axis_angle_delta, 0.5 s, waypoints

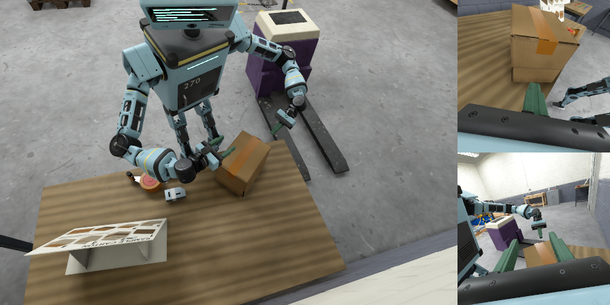R 501 -146 363, -8 99 -10, 100 8 1, 59. L 485 201 153, 4 -85 -52, -100 -5 0, 0. Base. Camera 886 -494 1115, -39 37 -84, 62 78 5

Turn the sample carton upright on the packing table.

right position: 0.0 0.0 0.0
left position: 0.0 0.0 0.0
base: 0.9 -7.8 5.9
